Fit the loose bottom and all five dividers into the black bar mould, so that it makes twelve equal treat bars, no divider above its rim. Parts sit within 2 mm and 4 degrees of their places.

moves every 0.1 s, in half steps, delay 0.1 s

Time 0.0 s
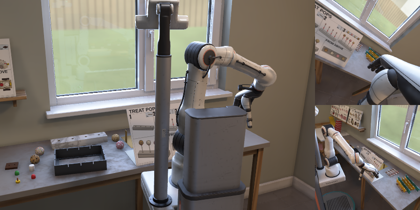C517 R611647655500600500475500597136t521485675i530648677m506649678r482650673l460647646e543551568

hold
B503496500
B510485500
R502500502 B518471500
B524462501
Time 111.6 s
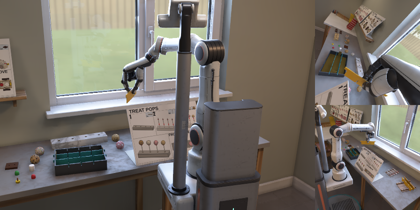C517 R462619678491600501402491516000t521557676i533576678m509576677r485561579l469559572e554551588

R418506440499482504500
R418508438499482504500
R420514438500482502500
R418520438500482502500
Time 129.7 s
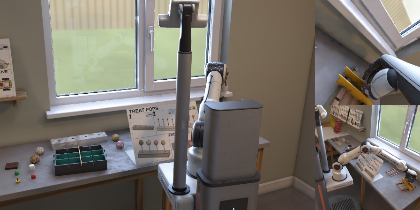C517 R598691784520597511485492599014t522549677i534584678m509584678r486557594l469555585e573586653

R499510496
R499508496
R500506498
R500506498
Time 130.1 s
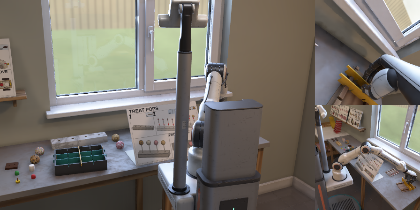C517 R598693784520597511485492599014t522549677i534584678m509584678r486557594l469555585e573587654

R500504498
R498500498
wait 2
Rt500506500i500495500m500495500
hold
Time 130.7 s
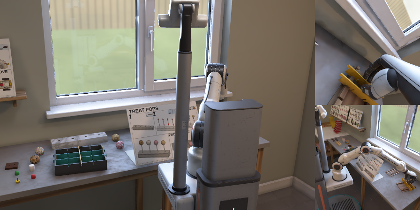C517 R598694784520597511485492599012t521550677i534583678m509583678r486557594l469555585e573587654

Rt500506500i500495500m500495500
Rt500505500i500495500m500495500
Rt500505500i500495500m500495500
Rt500501499i500499499m500499499
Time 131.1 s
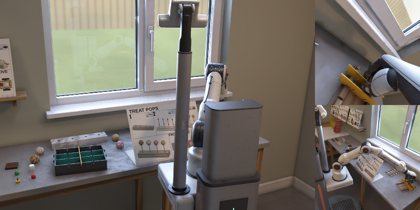C517 R598694784520597511485492599000t522555677i534577679m509577679r486557594l469555585e573587654

Rt500507497i499497498m500498498r500500499l501501499
Rt501514494i498495497m500495496r500500496l501501496
Rt502518493i498492497m500492496
Rt502516494r500500496l501501496
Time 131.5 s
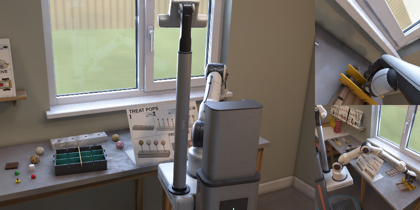C517 R598694784520597511485492599000t522558676i533577678m509577677r486557590l470556581e573587654

Rm499493497r500500496l501501496
Rr500501496
Rr500501496l500501497
Rr500501496l500501497
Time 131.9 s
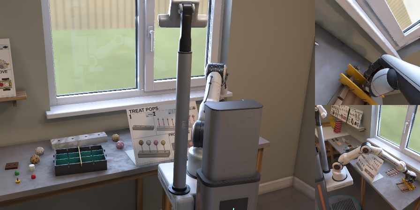C517 R598694784520597511485492599000t522558676i534577678m509577677r486558586l470557578e573587654

hold
R500494498r500501496l500501497
R500486498
R500476498
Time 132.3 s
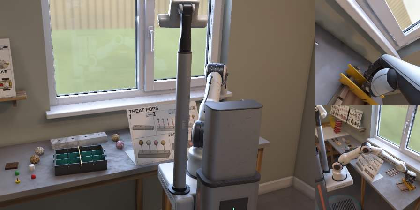C517 R598693784520597511485492599000t522558676i534577678m509577677r486558582l470559574e573587654

R498466498r499502498l500501498
R496448497
R496422497
R493402493500498500500
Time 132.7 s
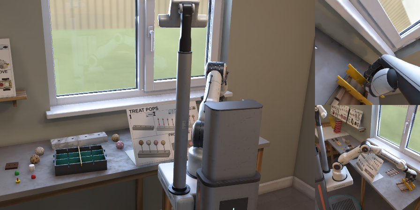C517 R598685784520597511485492599000t522558676i534577678m509577677r486560580l469560572e572583651

R488396484500496500500
R481398475500490500500
R475402466500484500500
R470406457498482502500
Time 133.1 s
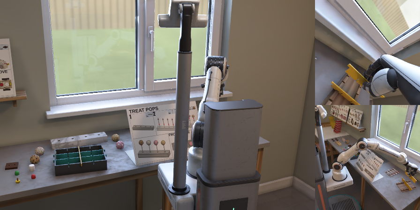C517 R594660779519597513478491597000t522558676i534577678m509577677r486560580l469560572e570573642

R464412452498480502500
R459416450498478502500
R451420446498476502500
R446430444498476502500
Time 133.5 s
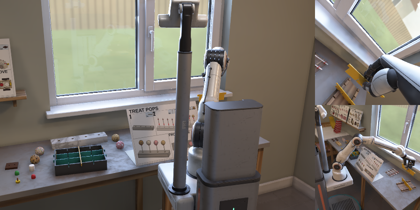C517 R587643770517597516464491593000t522558676i534577678m509577677r486560580l469560572e567564630

R440436443498478502500
R436444440498480502500
R432448438496480501500
R427450435496478501500
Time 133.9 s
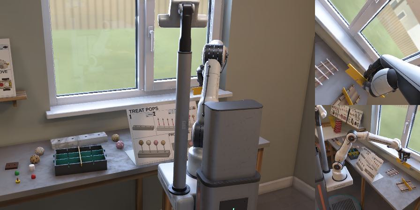C517 R571629756514597519448491585000t522558676i534577678m509577677r486560580l469560572e563558617

R425454435498478502500
R423462434498480502500
R415470431498480502500
R413478431498478502500
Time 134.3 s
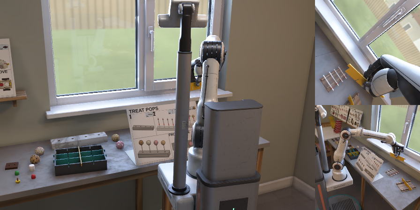C517 R554620742512597521436491576000t522558676i534577678m509577677r486560580l469560572e559553604

R417484431498478502500
R419488434496478501500
R414492435496478501500
R414496435498478502500
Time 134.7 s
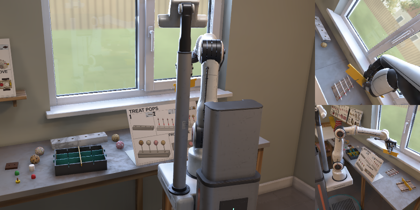C517 R535618728508597522424492565000t522558676i534577678m509577677r486560580l469560572e556551593

R416498437498478502500
R414498437498478502500
R416498441498478502500
R414498439497478504500
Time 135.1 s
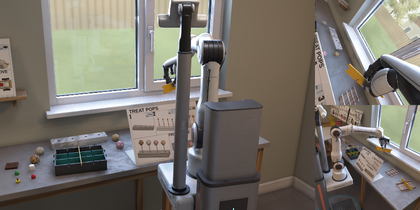C517 R518617716506597523416492553000t522558676i534577678m509577677r486560580l469560572e556551584

R412496441497478504500
R410496440498478502500
R410502438498480502500
R410504438498480502500
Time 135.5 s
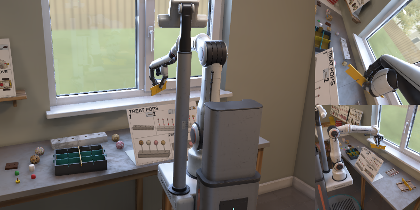C517 R498617703502597523408493539000t522558676i534577678m509577677r486560580l469560572e557551580

R414500441500478502500
R414498437499478504500
R419500432497478504500
R416502425498478502500
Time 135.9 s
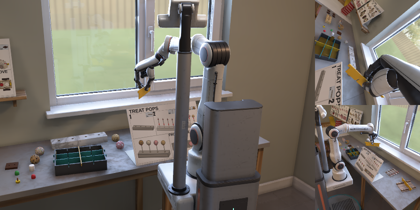C517 R477617687498597523403493522000t522558676i534577678m509577677r486560580l469560572e559551579

R414506425498478502500
R414508427499476504500
R415512433499476504500
R416514437497478504500
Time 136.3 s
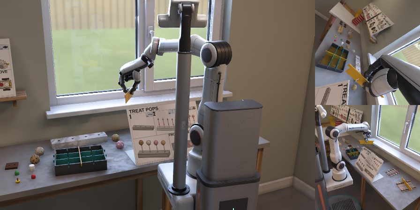C517 R460619673495597522401493507000t522558676i534577678m509577677r486560580l469560572e560551580

R416520437497478504500
R418528436498478502500t501514495m499492496r500501499
R420538436500478502500
R426546441499478504500
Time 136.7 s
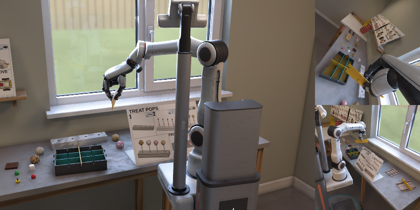C517 R439625658492598521401494489000t521558676i534577678m508577677r486561579l469560572e555551586

R431556446499478504500
R442568453499482504500
R451584459501486504500
R464594467503488505500
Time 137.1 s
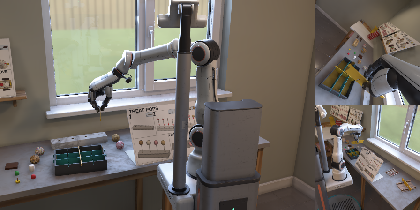C517 R427637648489597520403493477000t521558676i534577678m508577677r486561579l469560572e547552591

R474596472503490505500
R479600477501492504500
R484604484
R489600492
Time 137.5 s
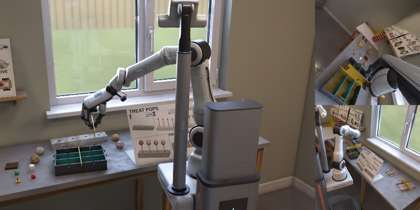C517 R420662642486597521405493470000t521558676i534577677m508577677r486561579l469560572e538554596

R496586497
R500570498502500502500
R500548498
R502528498
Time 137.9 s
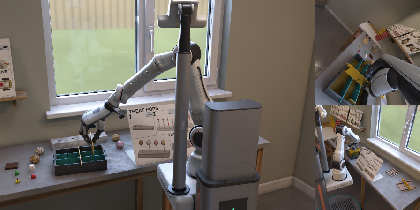C517 R419677641486597521405493470000t521558676i534577677m508576677r486561579l469560572e531556600

R502510500
hold
hold
hold
